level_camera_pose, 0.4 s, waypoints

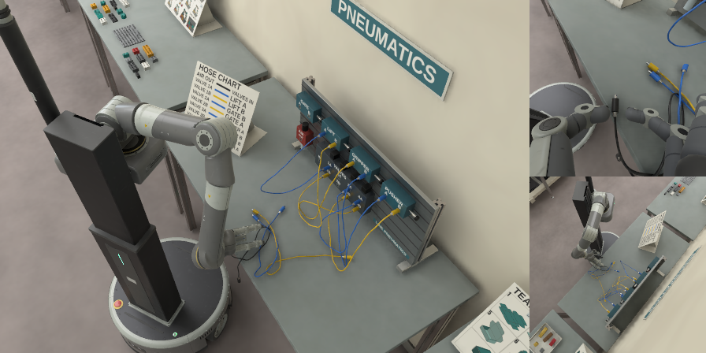R -172 1486 968, 14 69 71, 99 -14 -6, 23, tips 0 -24 158, 30 125 157, 0 22 160, -30 125 157. Base. Camera 1515, -2 76 64, 100 2 0
R457871492514569571599486494023t500500500i500500500m500500500r500500500 B500500500

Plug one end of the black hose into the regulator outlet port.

R457877494516569571599486492023t500500501m500501500
